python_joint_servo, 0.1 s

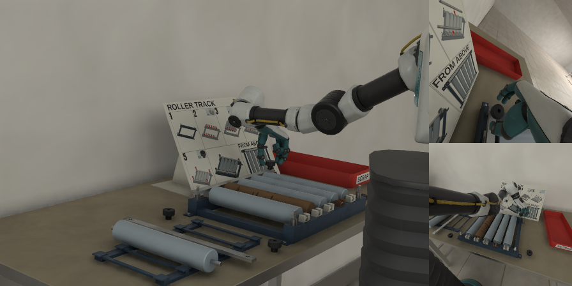R joints 48 29 35 -16 -100 109, 436 -610 94, 0 0 -100, -71 -71 0, 48, tips 15 15 124, 24 78 125, 6 78 125, -10 40 66, -22 39 60. Torso joints 430. Base. Camera 189 1366 532, 21 -96 -19, -97 -22 5
arm.servo_j([0.834, 0.513, 0.618, -0.272, -1.746, 1.903])
arm.gripper.move(0.048)
arm.move_thumb(0.015, 0.015, 0.124)
arm.move_index(0.024, 0.078, 0.125)
arm.move_middle(0.006, 0.078, 0.125)
arm.move_ring(-0.010, 0.040, 0.066)
arm.move_little(-0.022, 0.039, 0.060)
torso.move(0.430)
base.move(0.000, 0.000, 0.000)

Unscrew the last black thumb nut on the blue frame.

arm.servo_j([0.831, 0.513, 0.622, -0.271, -1.748, 1.904])
arm.gripper.move(0.045)
arm.move_thumb(0.015, 0.018, 0.124)
arm.move_index(0.024, 0.075, 0.125)
arm.move_middle(0.006, 0.075, 0.125)
arm.move_ring(-0.010, 0.041, 0.065)
arm.move_little(-0.021, 0.039, 0.060)
